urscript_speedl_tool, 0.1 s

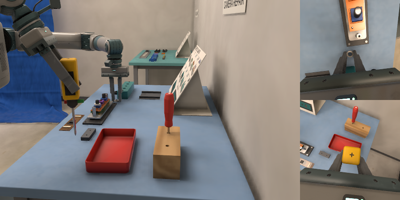R -205 170 687, 51 86 9, 16 0 -99, 42. L -170 383 1258, 0 100 0, -99 0 10, 23. Camera 402, 0 30 96, 100 0 0

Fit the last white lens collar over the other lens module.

speedl(in_tool([0.000, 0.000, 0.000, 0.00, 0.00, 0.00]), a=5) # right
rq_move(191) # right
speedl(in_tool([0.102, 0.030, -0.174, 0.00, 0.00, 0.00]), a=5) # left
rq_move(255) # left
